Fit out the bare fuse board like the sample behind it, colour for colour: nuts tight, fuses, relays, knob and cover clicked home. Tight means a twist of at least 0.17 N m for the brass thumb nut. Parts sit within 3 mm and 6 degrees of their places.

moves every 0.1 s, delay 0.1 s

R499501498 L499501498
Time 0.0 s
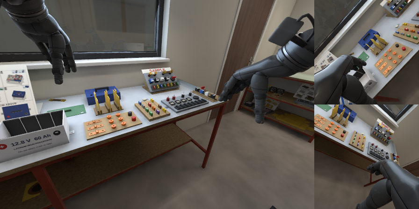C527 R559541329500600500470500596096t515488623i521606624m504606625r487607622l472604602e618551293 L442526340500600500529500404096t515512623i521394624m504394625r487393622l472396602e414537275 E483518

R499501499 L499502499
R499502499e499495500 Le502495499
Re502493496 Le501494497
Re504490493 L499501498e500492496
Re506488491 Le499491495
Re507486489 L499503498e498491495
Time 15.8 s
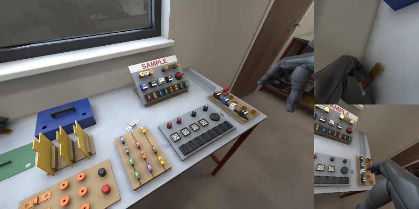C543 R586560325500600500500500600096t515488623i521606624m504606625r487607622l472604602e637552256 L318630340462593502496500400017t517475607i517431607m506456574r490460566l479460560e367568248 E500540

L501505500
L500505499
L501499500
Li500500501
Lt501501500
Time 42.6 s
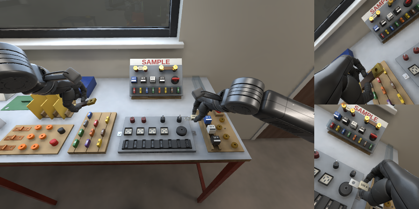C543 R540599338479598500499499600007t516531624i516561626m507545563r490543557l478542551e620571283 L437580333500600501500501400006t518467607i519439608m506455563r490457556l478458551e371548265 E500540

hold
hold
hold
hold
Lt502492496i501507496
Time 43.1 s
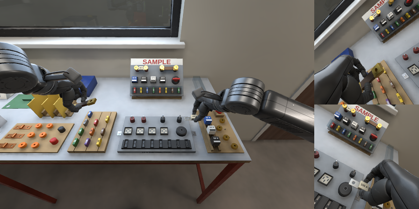C543 R540599338479598500500499600007t516531624i516561626m507545563r490543557l478542551e622571282 L437580333500600500500500400006t518467607i519439608m506455563r490457556l478458551e372548265 E500540

R501499499
hold
hold
R512496498 L512502502500500502500
R526494497 L526506505500500503500
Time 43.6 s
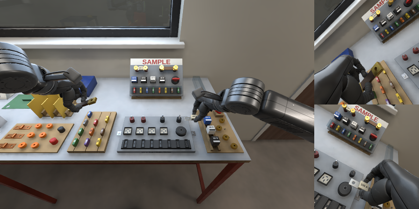C543 R540599338479598500499499600007t516531624i516561626m507545563r490543557l478542551e622571281 L437580333500600500500500400006t519468607i518439608m506455563r490457556l478458551e373548267 E500540

R542491497 L544511507500500506500
R552489497 L554515508500500507500
R558488496 L559518511500500508500e546491558
R560488495 L558520514500500508500e552493555
R558488494 L557520515501500508500e557497551
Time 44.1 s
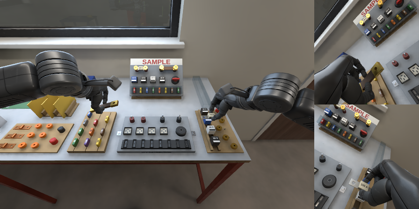C543 R562594336479598500500499600007t516531624i516561626m507545563r490543557l478542551e634565261 L459587338490599500500500400006t519468607i518439608m506455563r490457556l478458551e391544291 E500540

R554488494 L556519515501500507500e561500545
R543490494 L557520515500501507500e563501539
R531492495 L557519515500501508500e566502533
R516495497 L559519515500500508500e570504528
R506497499 L559518515501500508500e573506522
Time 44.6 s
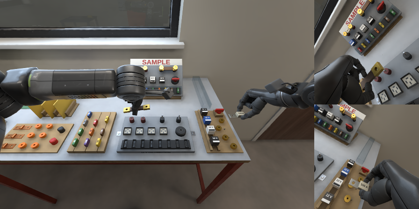C543 R583591334479598501499499600007t516531624i516561626m507545563r490543557l478542551e638559246 L486598346476597500499500400006t519468607i518439608m506455563r490457556l478458551e422546310 E500540

L557519515501500507500e571508515
L554519514501501507500
L546517513501500506500
L538517511501500506500t499492496e552518500
L525517508e535524499
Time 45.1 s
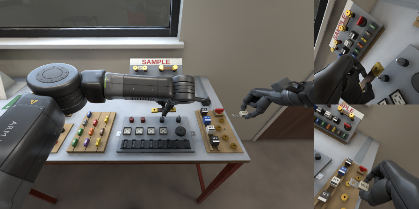C543 R583590334479598500500499600007t516531624i516561626m507545563r490543557l478542551e638559246 L511607352465594500500500400006t519468607i518439608m506455563r490457556l478458551e452551313 E500540

L514518504e518527499
L504515501e506522499
L499511500e501517499
L498504499
Rt499507498 L498501499
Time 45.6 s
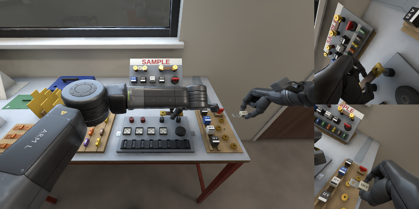C543 R583590334479598501499499600007t516531624i516561626m507545563r490543557l478542551e638559246 L517615354463593501499500400006t518467607i518439608m506455563r490457556l478458551e457561313 E500540

hold
hold
hold
Rt501508498
hold
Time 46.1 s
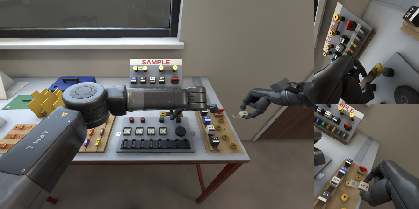C543 R583590334479598500500499600008t514530624i516561626m507545563r490543557l478542551e638559246 L517615354463593501499501400006t518467607i518439608m506455563r490457556l478458551e456561313 E500540

R497499499 L497498499
hold
L497498499
hold
Rt502508498
hold
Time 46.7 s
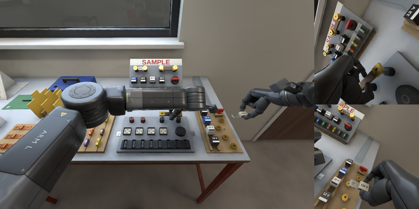C543 R583590334479598500500499600008t514530624i516561626m507545563r490543557l478542551e638559246 L516615354463593501499501400006t518467607i518439608m506455563r490457556l478458551e456561313 E500540

L499499499500501499500
L499499499500502497500
L499500499500502496500
L499501499500501496500
L499503499
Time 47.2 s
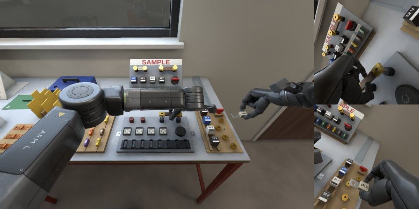C543 R583590334479598500500499600008t515530624i516561626m507545563r490543557l478542551e638559246 L516615354466594501497500400006t518467607i518439608m506455563r490457556l478458551e453561314 E500540

L500504499
L500505499500500500500
L500505500
L499505500
L498505499
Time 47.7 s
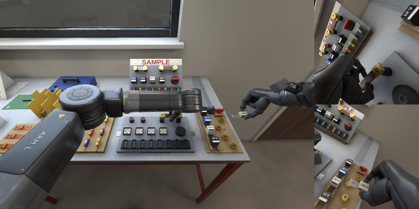C543 R583590334479598500500499600008t515530624i516561626m507545563r490543557l478542551e638559246 L516618355467594501497500400006t518467607i518439608m506455563r490457556l478458551e454563313 E500540

L498505499
L498505499
L499505499e501510499
L499505499e502512499
L499504499e502512499
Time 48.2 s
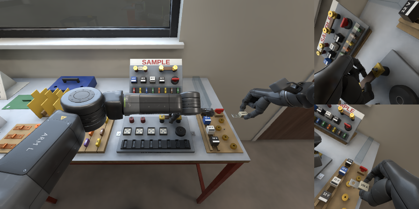C543 R583590334479598500500499600008t515530624i516561626m507545563r490543557l478542551e638559246 L516621355467594501497500400006t518467607i518439608m506455563r490457556l478458551e453566313 E500540

L499498499e501500500
L499498499
hold
hold
hold
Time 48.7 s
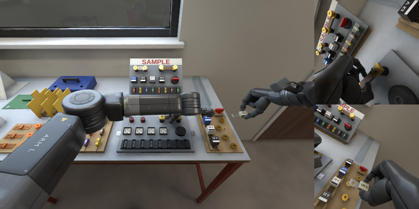C543 R583590334479598500500499600008t515530624i516561626m507545563r490543557l478542551e638559246 L516621354467594501497500400006t518467606i518439608m506455563r490457556l478458551e453566313 E500540

hold
L499499499t500493497i501507497
Lt500497499i500503499
R499499499 L499498499t500501500i500499500
hold
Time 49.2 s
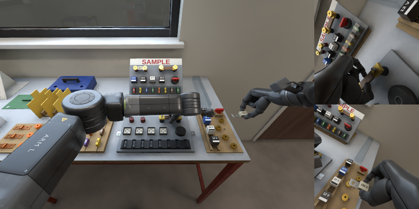C543 R583590334479598500499499600008t515530624i516561626m507545563r490543557l478542551e638559246 L516621354467594501497500400006t518468606i518438608m506455563r490457556l478458551e453566313 E500540

Lt500502500i500498500
Lt500503500i500498500
Lt500505501i500496500
Lt499505501i499495500m500501505r500502504l500502504
Lt499503500m500501506r500501503l500501503
Lm500500506r500502507l501502506
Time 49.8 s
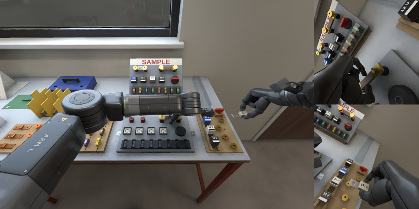C543 R583590334479598500500499600008t515530624i516561626m507545563r490543557l478542551e638559246 L516621354467594501497500400015t517474607i518433608m506456565r490458558l478459553e453566313 E500540

Lm500500506r500501504l500500503
Lm500500505r500500504l500500503
L499498498m500501504r500500502l500500502
L499490498m500500502r500500502
L499479498t500501500i500499500r500500502
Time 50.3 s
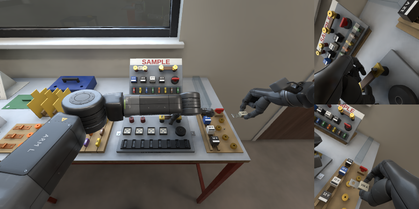C543 R583590334479598500500499600008t515530624i516561626m507545563r490543557l478542551e638559246 L516621354467594501497500400016t517474607i517431608m506457573r490459564l478460558e453566313 E500540

L492466497t500503500i499498500m500500501r500500502l501500501
L483457496500500499500i500498500r500501501
R491499500 L468461493500500497500r500501501e465480502
R479500503 L454473490500500495500l500501501e449487499
R463503507 L444485488499500495500e440495495
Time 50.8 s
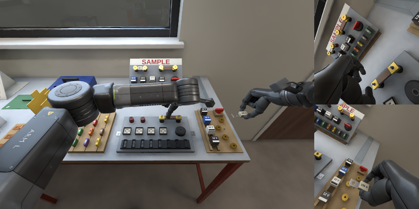C543 R581590334479598500499499600008t515530624i516561626m507545563r490543557l478542551e637560249 L508605353469595502497501400019t517477607i517429608m506457574r490460566l479460559e440558314 E500540

R450505509 L442489489499499494500e438498490
R442509509 L441490490499499494500
R441511509 L440490490500500494500
R442512510 L441492489499500495500
R442510511 L443492488499500495500
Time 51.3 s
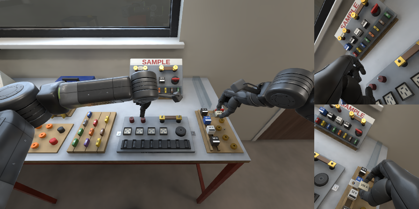C543 R558595339479598500499500600008t515530624i516561626m507545563r490543557l478542551e628569271 L481600348479598501498501400019t517477607i517429608m506457574r490460566l479461560e410559305 E500540

R442508512 L443491488500499495500e443498465
R441506512e459510548 L441490488500499495500e444497459
R440505512500501500500e455507546 L440489488500500494500e446497452
R439504511e451505543 L439488486499500494500e449498446
R439506511e448507538 L439488485499500494500e453498442
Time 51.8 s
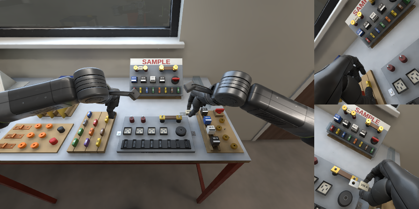C543 R530599345479598500500500600008t515530624i516561626m507545563r490543557l478542551e608574294 L454596342488599501498501400019t517477607i517429608m506457574r490460566l479461560e384558285 E500540

R439509510e447507533 L439488485500499495500e459498439
R440509510i501491497e446505529 L441489485500499495500e466498438
R442507509t502510498i502489497 L445489485500500495500e473497440
R443507510t502511497i502488496r500500499 L454490488500500495500
R444509510t502513496i502486495 L464491492500500496500
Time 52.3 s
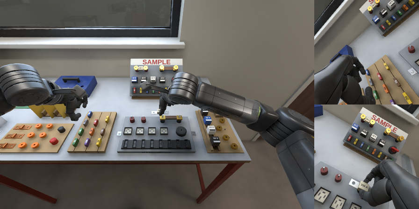C543 R501603351479598500500500600007t516530624i516561626m507545563r490543557l478542551e583576308 L427591336497600501499501400019t517477607i517429608m506457574r490460566l479461560e369557257 E500540

R449511510t501515495i502485494 L479495495
R458510509t502517495i503484494m500500499 L492497498
R472511506t501517495i503484494l500500499
R485514502
R496514500t501516495 L501498499
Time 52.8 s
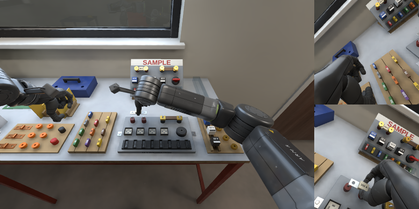C543 R480609355479598500500500600007t516531624i516560625m507545562r490543556l478542551e566579311 L419590334500600500499500400019t517477607i517429608m506457574r490460566l479461560e368557252 E500540

R500511499t501511497i501489496
R501506499t501507499i501493498
Ri501493498m500500501l500500501 L501499499
Rt501508498
Rr500500501
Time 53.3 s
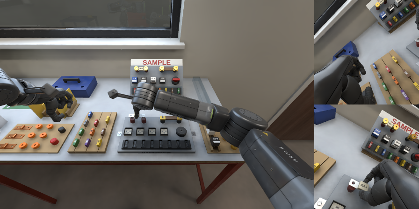C543 R479613355479598500500500600008t516530625i516560625m507545563r490543556l478542551e566581310 L419590334500600501499501400019t517477607i517429608m506457574r490460566l479461560e367557251 E500540

hold
hold
hold
R502499499 L502499499
R503499499 L503499499
hold
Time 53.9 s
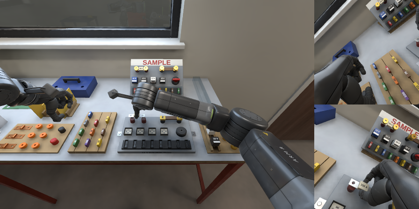C543 R480613355479598500500500600008t516530624i516561625m507545563r490543557l478542551e566581310 L419590334500600500499500400019t517477607i517429608m506457574r490460566l479461560e367557252 E500540

R502498499
L502498499
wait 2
L501499499
R502499499500499500500
R502500498
R502502498e502499501
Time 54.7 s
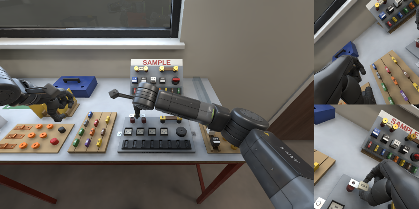C543 R480613355479598500500500600008t516530624i516561625m507545563r490543557l478542551e567581310 L420590334500600500499500400019t517477607i517429608m506457574r490460566l479461560e367557252 E500540

R501504498
R501505499
R501505499
R501506499
R500506499
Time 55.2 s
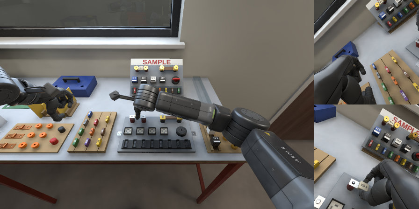C543 R480615355479598500499500600008t516530624i516561625m507545563r490543557l478542551e567581310 L420590334500600500499500400019t517477607i517429608m506457574r490460566l479461560e367557252 E500540

R499506499
R499505499
R500505499
R501504499t501509498i501492497l501500500
R501498499t501511498i501490497
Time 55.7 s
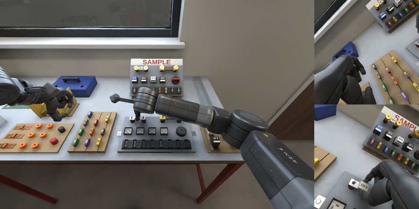C543 R480618355479598500499500600008t516530624i516560625m507545563r490543557l478542552e567582310 L420590334500600501499501400019t517477607i517429608m506457574r490460566l479461560e367557252 E500540

R501498499r500501499
hold
Rl500500499
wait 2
Rt500506498i501494498
Rt500501500i500499500
Rt500499500i500501500l500500501
Rt500498500i500502500
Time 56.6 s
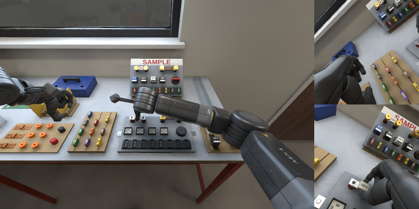C543 R480618355479598500499500600010t516528625i515563625m507545563r490543556l478542551e567582310 L420590334500600500499500400019t517477607i517429608m506457574r490460566l479461560e367557252 E500540

Rt500498500i500502500
Rt500497500i500503500
Rt500496500i500504500m500500502r500499502l500500501
Rt500497500i500504500m500499506r500498506l501498505
Rt500499500m499500506r500499504l501499503
Rm499500506r500498506l501497504
Rm500500502r500499505l501498503
